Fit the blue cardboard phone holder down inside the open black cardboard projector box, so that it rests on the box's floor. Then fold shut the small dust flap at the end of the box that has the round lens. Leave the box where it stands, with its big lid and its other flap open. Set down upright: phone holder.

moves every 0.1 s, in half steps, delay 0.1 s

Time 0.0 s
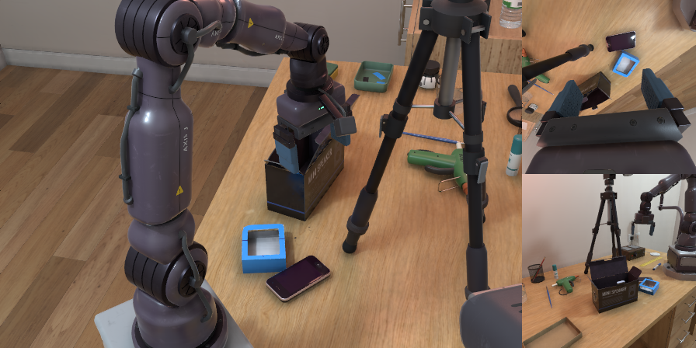C538 R514644454507600499419505441094e472562399

hold
R495510504503504501500
R488528510505508503500
R478550517508514504500
R468570525510522505500
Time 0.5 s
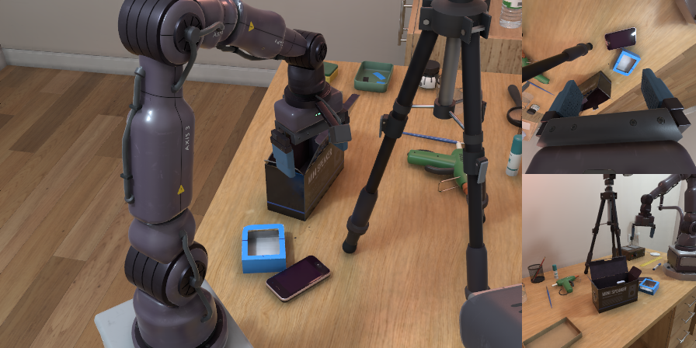C538 R511649456505600502416505446094e473563401

R461584531513526507500
R458588534514528506500
R458590534514528506500
R460590533515528508500
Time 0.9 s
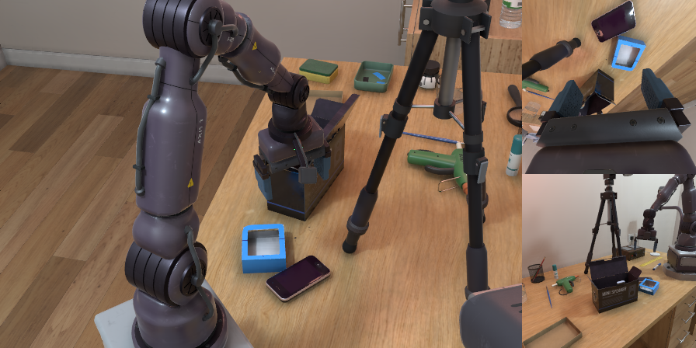C538 R502669463502599511406505465094e478566411

R460590533515528508500
R460590533515528508500
R462586533514526506500
R463580530514524506500
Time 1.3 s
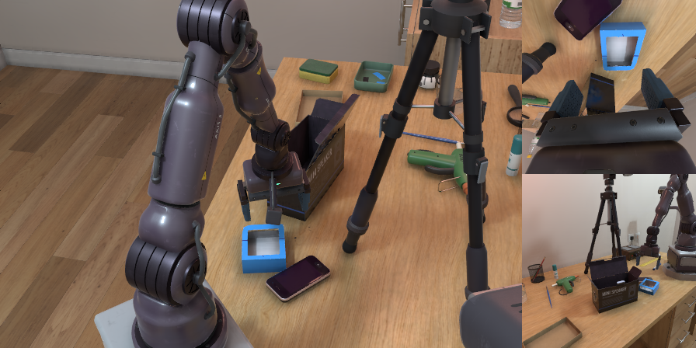C538 R494688470500598521401503486094e484574426

R470564524512520505500
R480544517508514504500
R488524510505508503500
R497510503
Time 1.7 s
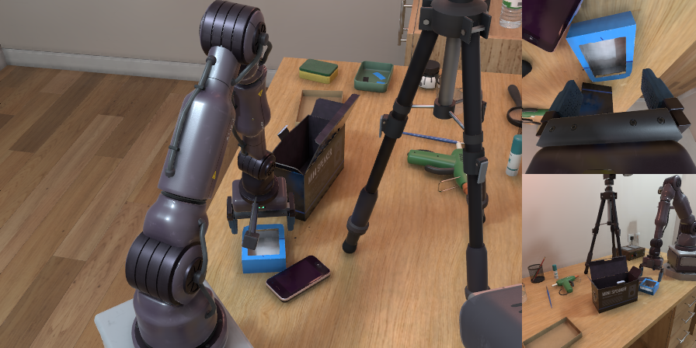C538 R489699474500596528400500498094e488582435

hold
R500500500
hold
R501508502
R503522503
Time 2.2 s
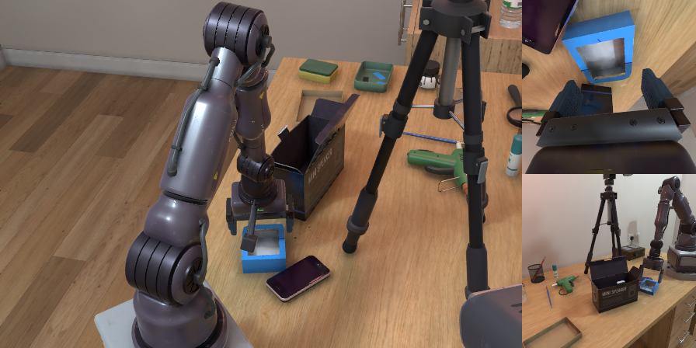C538 R489700474499596528400500498094e488582435

R504534505
R502538508500500500497
R500536506
R499532504500500500497
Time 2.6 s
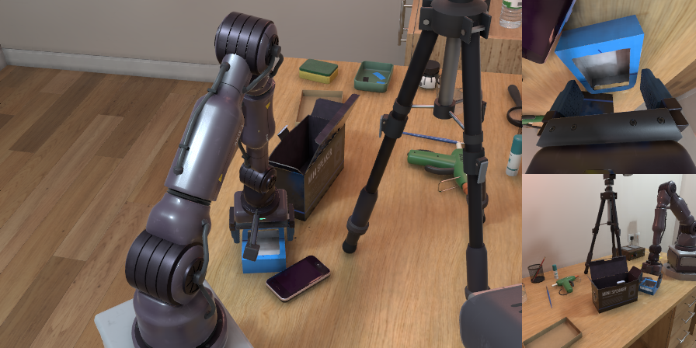C538 R489708476499596528400500498091e491589440

R499522504
R501512502500500500497
hold
R500502500500500500497
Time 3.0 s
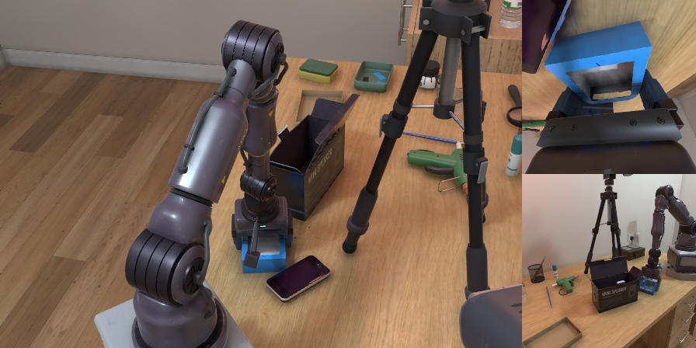C538 R489711476499596528400500498085e492592442

R500500500
R500500500500500500497
hold
R497492499
R493474498
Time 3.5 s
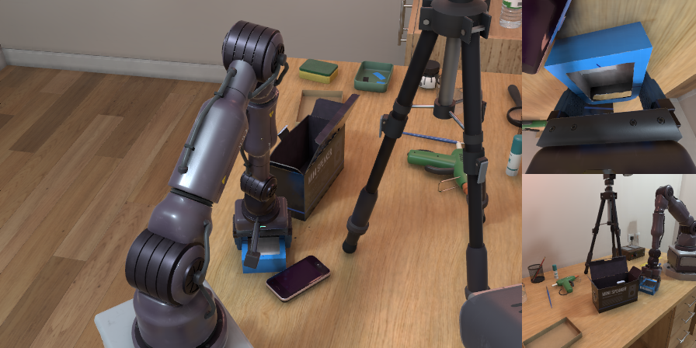C538 R489711476499596528400500498082e492591442

R478466496
R446478489
R428494485
R435508485
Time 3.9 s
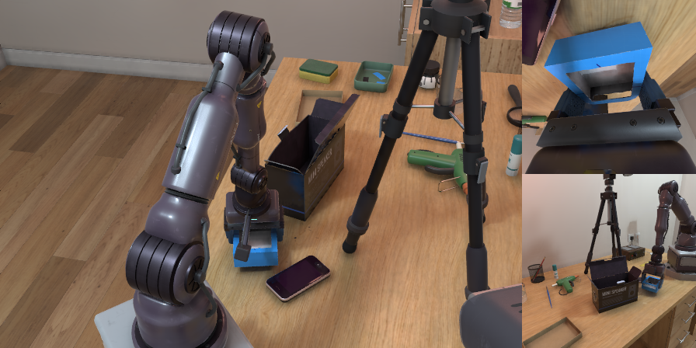C538 R481706474499596528400500498082e484586441

R457516490
R480526496
R494526500500500500512
R498516501
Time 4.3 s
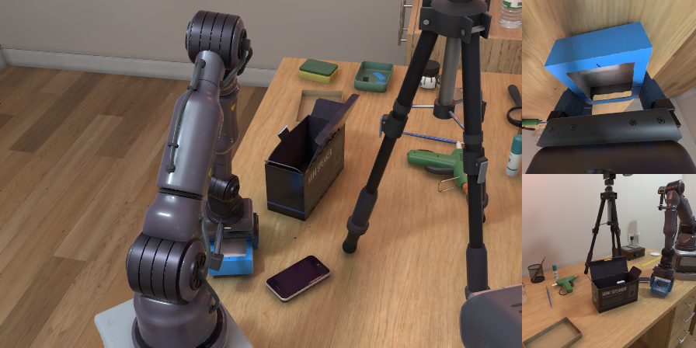C538 R474710473500596528400500498082e481590445

hold
hold
hold
hold
R502502499487500500500
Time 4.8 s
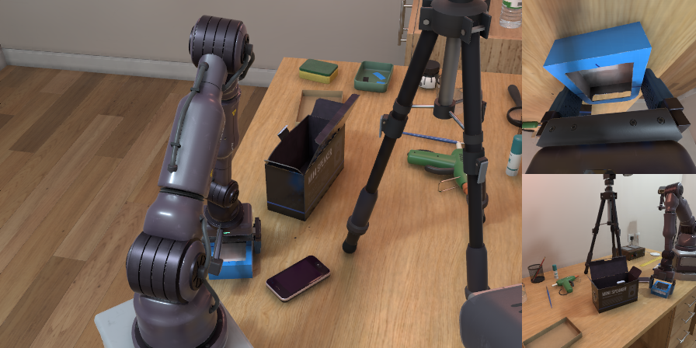C538 R473711473500596528400500498094e481591446

R502502499475500500500
R500500500463500501500
R498498501452500500500
R498496501445500498500e430528524
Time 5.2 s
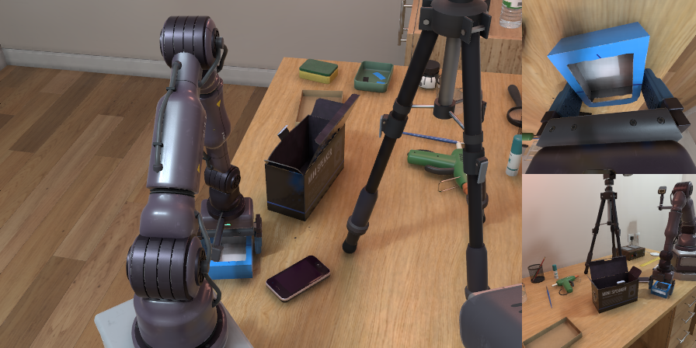C538 R474711473499600501400499498094e465591449

R500494500443500499500e472536525
R504494499443502499500e502542527
R501494497447500498497e515546527
R501496497460500498500e521540521
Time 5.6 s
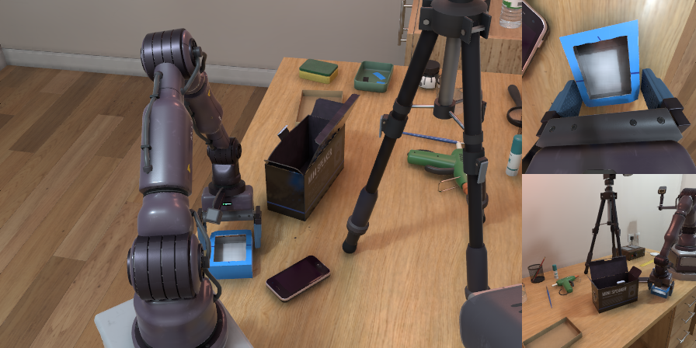C538 R474710473501592461400500498091e463600455

R499498498475500500497e521528514
R500502500487500500500e517516507
R500504500496500501497e514508504
hold
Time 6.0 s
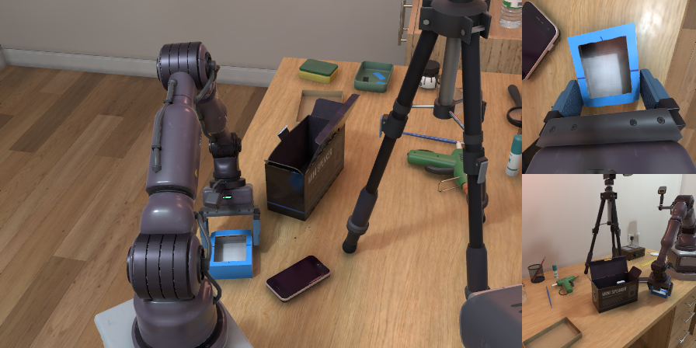C538 R474710473501586450400500498085e467605457

R500502500500500500497
hold
R500500500500500500497
R500496500
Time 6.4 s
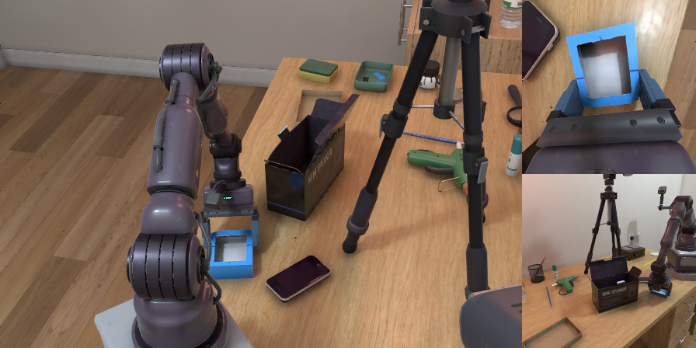C538 R474710473501586450400500498082e467605457

R500482500e510484491
R502466499506502500500e519466481
R508460500521508500500e519444467
R513460500535514497500e515430453
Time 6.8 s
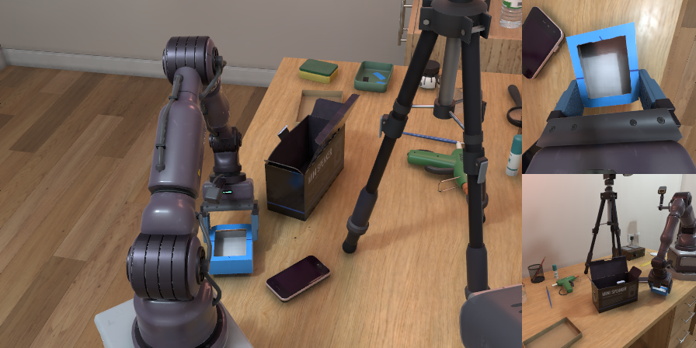C538 R474704473500590456400500501082e470598453

R519462500545520496500e511426446
R521466500549522495500e507432443
R521472500548526491500e504442446
R518474498545528490500e497452451
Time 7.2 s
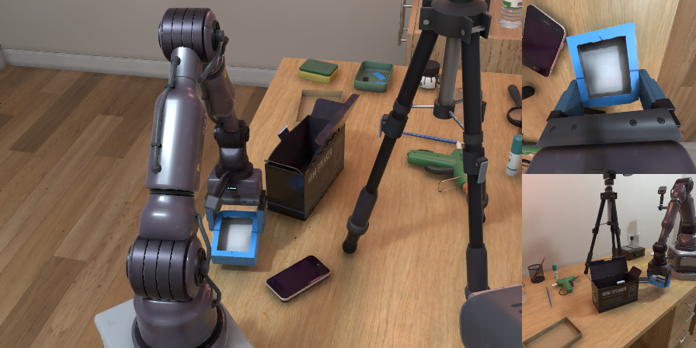C538 R479697473499599490402501517082e472583441

R516478499545530488500
R516480499542532487500
R514484498536534487500
R512490498531532486500
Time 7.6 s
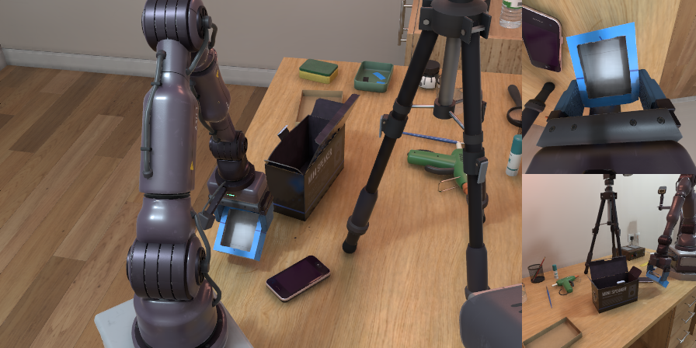C538 R482692472510598520409501541082e467576434

R508492500524526488500e463496497
R506496500514518491500e489498497
R506498498508514491500e501498497
R505498496506512494500e502500499
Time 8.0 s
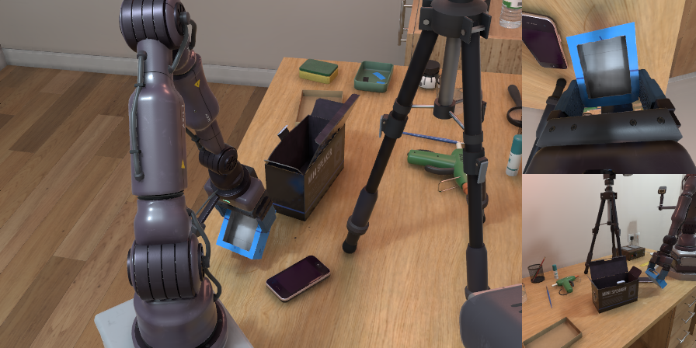C538 R484691472521593530416501555082e463576433

R503498497507510496500
R504498499507510496500
R504498499506512494500
R502498499508512493500e504500501
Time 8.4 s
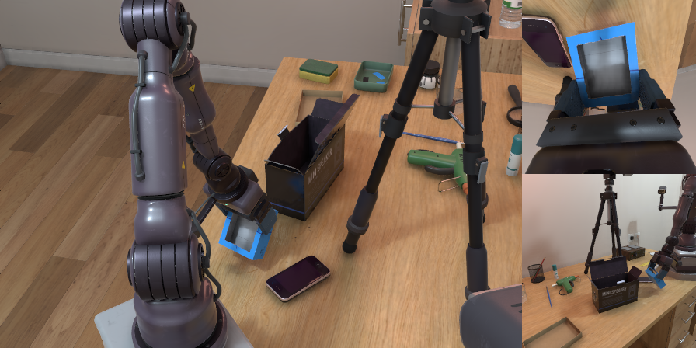C538 R485691472527591533421502561082e462576433

R504498499512520490500e512502505
R508498500516534484500e507508510
R508498498519542479500e504516520
R508498498518546478500e510522526
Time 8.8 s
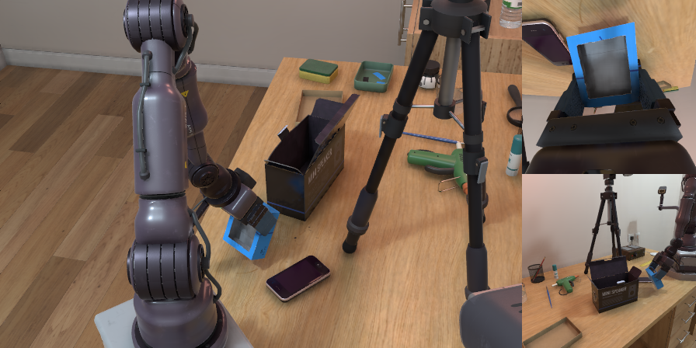C538 R486690471545583534437501578082e464578435

R508502498514548479500e516528533
R506504498512550477500e523536539
R506506498508550479500e523542541
R504506499506552479500e508544539
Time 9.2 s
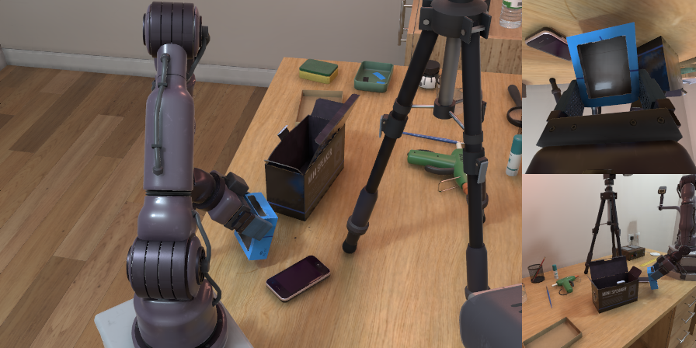C538 R487691471568571520471501596082e468585443

R504508501504552480500e508546539
R504508501502550480500e512550538
R504508501499552484500
R503508501497552484500
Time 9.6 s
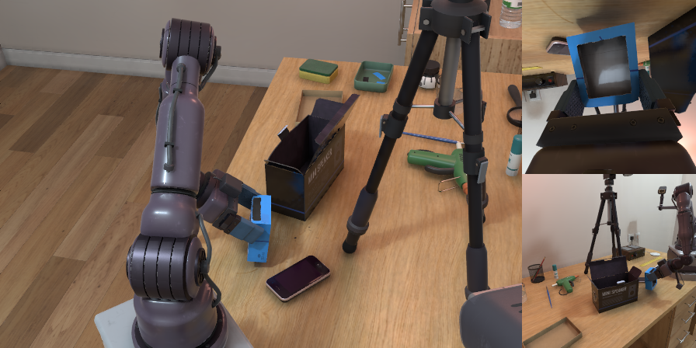C538 R488693471580560491510501599082e470595451

R503508501498550486500
R503508501498546488500
R501506502499536490500
R501504502498522492500
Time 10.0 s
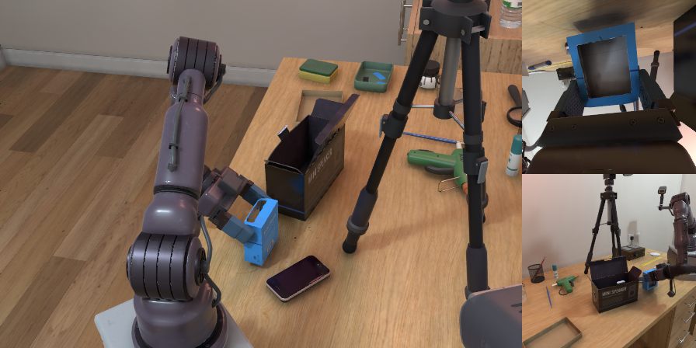C538 R488694471577552463543500590082e470604456

R501502502499512496500
hold
hold
hold
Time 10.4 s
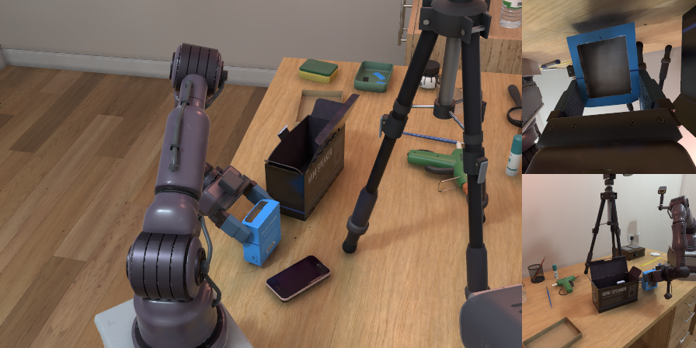C538 R488695471576550458548500588082e470606457

R500506500
R500512500
R498516501
R498514501500500500512
R498510501
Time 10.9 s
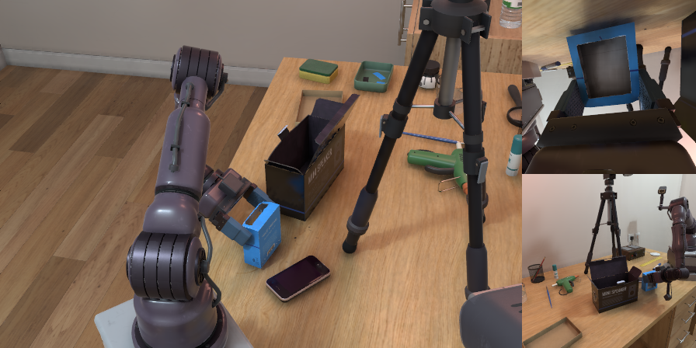C538 R488697471576550459548500588082e470608458

R500506500
hold
hold
hold
